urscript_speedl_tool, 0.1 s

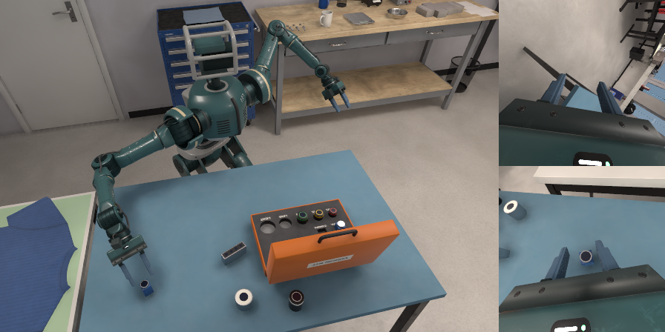R -364 964 523, 45 67 -59, -80 0 -60, 50. L 441 939 1405, 50 71 -50, 50 -71 -50, 60. Base. Camera 1857, -2 69 73, 100 3 0

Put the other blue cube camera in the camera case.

speedl(in_tool([-0.032, 0.001, 0.029, 0.00, 0.00, 0.00]), a=5) # right
rq_move(132) # right
speedl(in_tool([0.000, 0.000, 0.000, 0.00, 0.00, 0.00]), a=5) # left
rq_move(117) # left
set_base([0.000, 0.000, 0.00])
